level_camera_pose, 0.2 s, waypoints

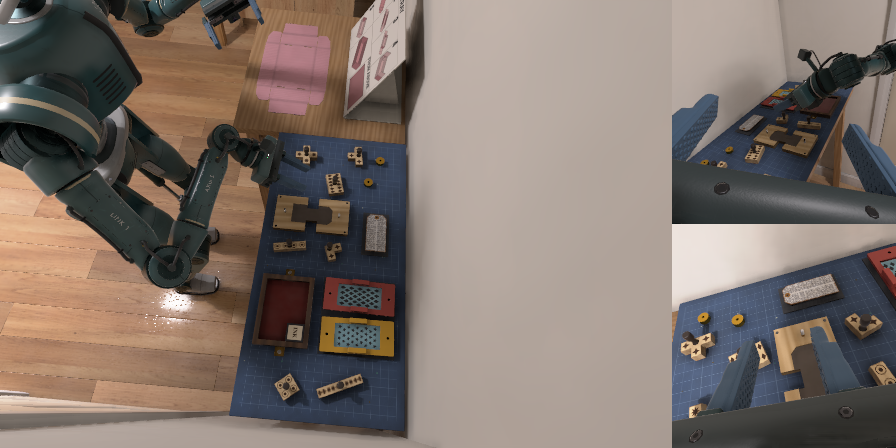R -39 847 526, 84 53 -11, -13 0 -99, 46. L -203 684 837, 42 7 -91, -86 34 -37, 110. Base. Camera 1016, 5 90 43, 100 -5 0
R490712382584553489487500401046 L449671459542507409414534463110 B500500500

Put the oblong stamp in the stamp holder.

R497719391583556494492500400046
